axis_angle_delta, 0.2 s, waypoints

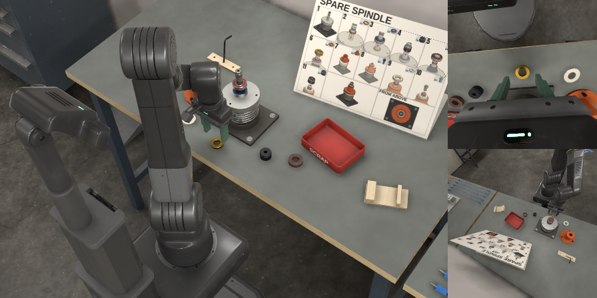R 345 127 54, 0 0 -100, 1 100 0, 55. Base. Camera -405 -671 1349, 43 45 -78, 64 -77 -9

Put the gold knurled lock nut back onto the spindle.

position: 0.0 0.0 -0.3; rotation: 0.99 -0.13 -0.01 0.1
base: 0.0 0.0 0.0
